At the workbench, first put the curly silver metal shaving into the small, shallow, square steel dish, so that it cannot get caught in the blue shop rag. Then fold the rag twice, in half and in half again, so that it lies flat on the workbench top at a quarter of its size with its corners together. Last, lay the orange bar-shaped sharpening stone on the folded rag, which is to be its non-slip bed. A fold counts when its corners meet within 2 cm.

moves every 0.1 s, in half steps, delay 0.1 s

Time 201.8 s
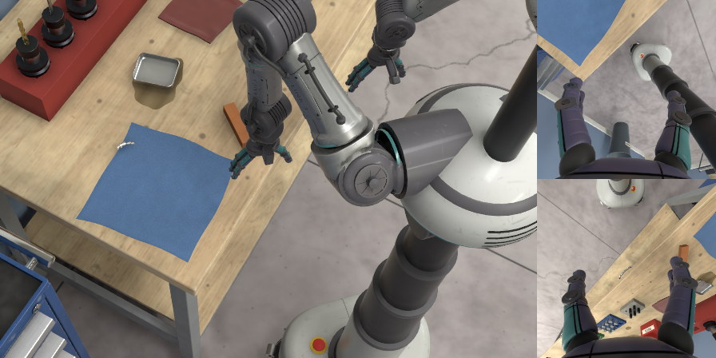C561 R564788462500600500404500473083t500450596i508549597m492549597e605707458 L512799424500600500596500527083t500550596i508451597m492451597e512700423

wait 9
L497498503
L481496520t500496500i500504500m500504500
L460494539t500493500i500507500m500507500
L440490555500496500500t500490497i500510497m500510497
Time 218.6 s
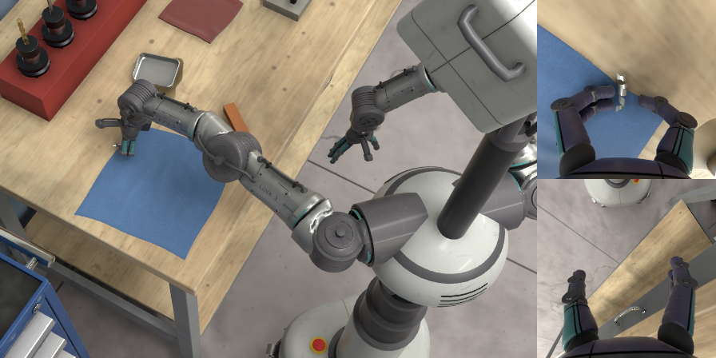C561 R564854462500600500404500472083t500450596i508549597m492549597e605773458 L445854466474596502490495599021t500516584i508484585m492483584e500806432

hold
L500498500502500501500
L500494500
Lm500500501
Lm500501500
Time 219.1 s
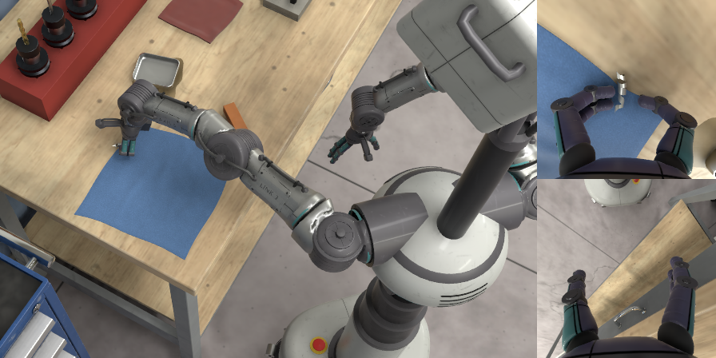C561 R564854462500600500404500472083t500450596i508549597m492549597e605773458 L445854466473596503490494599022t500516584i508484585m492482585e501805432

hold
hold
L500500500498512499500t500497500i500503500m500504499
L500500500496524498500t500495500i500505500m500505500
L500500500494526498500m500505500
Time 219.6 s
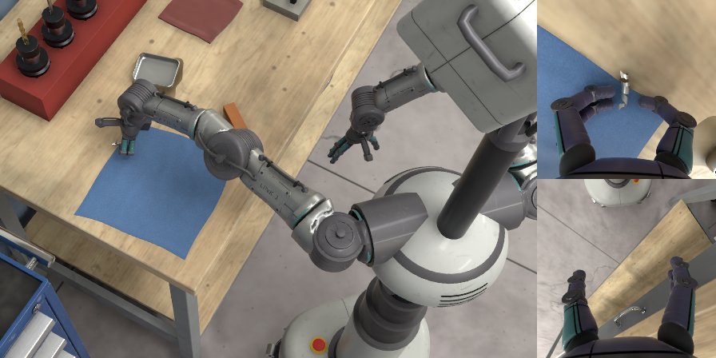C561 R564854462500600500404500472083t500450596i508549597m492549597e605773458 L445854466474596504497495600019t500515584i508485585m492485585e500805432

L500500500494524500500i500505500m500505500
L498500499496516500500t500498500i500505500m500505500
Lt500498500i500505500m500505500
Lt500497500i500505500m500505500
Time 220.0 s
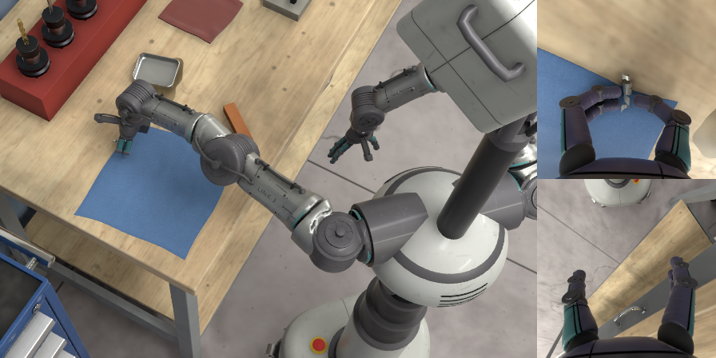C561 R564854462500600500404500472083t500450596i508549597m492549597e605773458 L444854466475597504511499599009t500511584i508491585m492491585e499807430

Lt500496500i500505500m500505500
Lt500501500i500503500m500502500
Lt500498498i500501498m500502498
Lt500496496i500502497m500503497
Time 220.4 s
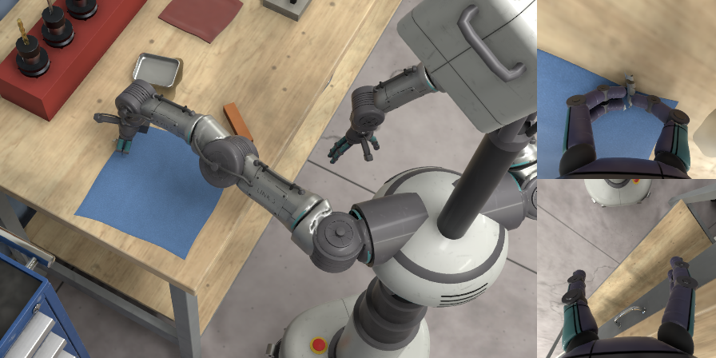C561 R564854462500600500404500472083t500450596i508549597m492549597e605773458 L444854466475597504511499599005t500511585i508494585m492494585e499807430

Lt500496497i500502498m500502498
Lt500495498i500503499m500503499
L503494499
L505486498
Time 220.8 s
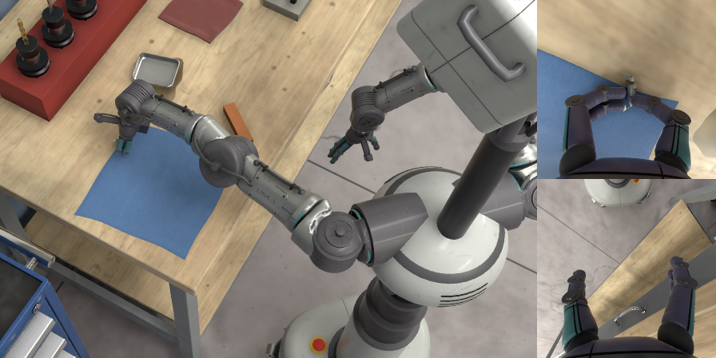C561 R564854462500600500404500472083t500450596i508549597m492549597e605773458 L444854466475597504511499599005t500510584i508494584m492494585e499807430

L508470501i500504498m500504498
L512458507502502501500
L515452530508518506500
L519450553517534511500
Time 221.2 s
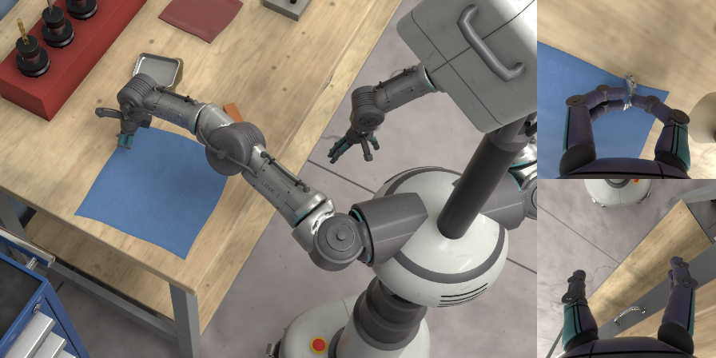C561 R564854462500600500404500472083t500450596i508549597m492549597e605773458 L446847468474596506514497599005t500510584i508494585m492494585e503797434

L525458565521544517500
L529468564523550523500
L531478565523550527500
L532484568524548530500
